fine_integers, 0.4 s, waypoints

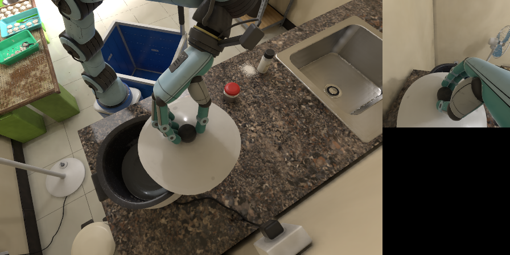R 570 567 291, 39 27 -88, 55 -83 -1, 35, tips 18 31 147, 26 84 149, 4 84 150, -14 77 145, -33 80 130. Camera 713 623 649, -39 -13 -91, -26 96 -3
56974,56710,29143,-27825,-8386,-7055,3503,1818,3082,14735,2582,8356,14938,441,8373,14951,-1436,7719,14459,-3287,7982,13006

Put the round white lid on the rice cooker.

61670,48250,28498,-29052,-5589,-7318,2084,2317,7110,13149,2437,5838,14130,518,6775,14359,-1439,7714,14462,-3280,7967,13004
